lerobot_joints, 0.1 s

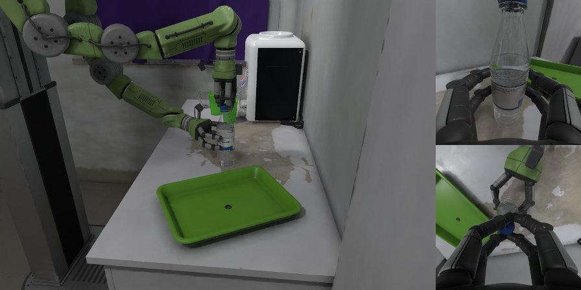R joints -24 26 41 37 132 132 77, 584 25 216, 0 0 -100, 19 98 0, 0, tips 22 3 141, 18 11 148, -18 2 145, -18 -7 146. L joints -8 -12 25 51 139 -37 -37, 583 25 95, 84 -53 -9, -53 -85 0, 53, tips 18 35 146, 18 -33 146, -18 -34 146, -18 34 146. Torso joints 772. Camera 670 -963 551, -10 89 -43, 99 11 -1
{"right_j1.pos": -24.0, "right_j2.pos": 26.3, "right_j3.pos": 41.4, "right_j4.pos": 36.9, "right_j5.pos": 131.8, "right_j6.pos": 131.6, "right_j7.pos": 76.7, "right_grip.pos": 0, "right_thumb_x.pos": 21.9, "right_thumb_y.pos": 2.9, "right_thumb_z.pos": 141.2, "right_index_x.pos": 18.4, "right_index_y.pos": 11.2, "right_index_z.pos": 147.5, "right_middle_x.pos": -18.4, "right_middle_y.pos": 1.6, "right_middle_z.pos": 144.6, "right_ring_x.pos": -18.4, "right_ring_y.pos": -7.3, "right_ring_z.pos": 146.1, "left_j1.pos": -7.9, "left_j2.pos": -12.4, "left_j3.pos": 24.7, "left_j4.pos": 50.8, "left_j5.pos": 139.0, "left_j6.pos": -37.0, "left_j7.pos": -37.0, "left_grip.pos": 42, "left_thumb_x.pos": 18.4, "left_thumb_y.pos": 35.3, "left_thumb_z.pos": 146.1, "left_index_x.pos": 18.4, "left_index_y.pos": -33.2, "left_index_z.pos": 145.8, "left_middle_x.pos": -18.4, "left_middle_y.pos": -34.0, "left_middle_z.pos": 145.9, "left_ring_x.pos": -18.4, "left_ring_y.pos": 34.4, "left_ring_z.pos": 146.2, "t1.pos": 772.3}

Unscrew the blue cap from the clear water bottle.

{"right_j1.pos": -24.0, "right_j2.pos": 26.3, "right_j3.pos": 41.6, "right_j4.pos": 36.8, "right_j5.pos": 131.6, "right_j6.pos": 131.9, "right_j7.pos": 76.5, "right_grip.pos": 5, "right_thumb_x.pos": 16.9, "right_thumb_y.pos": -16.4, "right_thumb_z.pos": 147.9, "right_index_x.pos": 18.4, "right_index_y.pos": 9.6, "right_index_z.pos": 146.1, "right_middle_x.pos": -18.4, "right_middle_y.pos": 12.5, "right_middle_z.pos": 148.0, "right_ring_x.pos": -18.4, "right_ring_y.pos": -14.2, "right_ring_z.pos": 147.5, "left_j1.pos": -7.9, "left_j2.pos": -12.3, "left_j3.pos": 24.7, "left_j4.pos": 50.7, "left_j5.pos": 138.9, "left_j6.pos": -37.0, "left_j7.pos": -36.7, "left_grip.pos": 30, "left_thumb_x.pos": 18.4, "left_thumb_y.pos": 13.5, "left_thumb_z.pos": 140.2, "left_index_x.pos": 18.4, "left_index_y.pos": -2.5, "left_index_z.pos": 136.9, "left_middle_x.pos": -18.4, "left_middle_y.pos": -3.2, "left_middle_z.pos": 136.8, "left_ring_x.pos": -18.4, "left_ring_y.pos": 2.2, "left_ring_z.pos": 136.1, "t1.pos": 772.4}
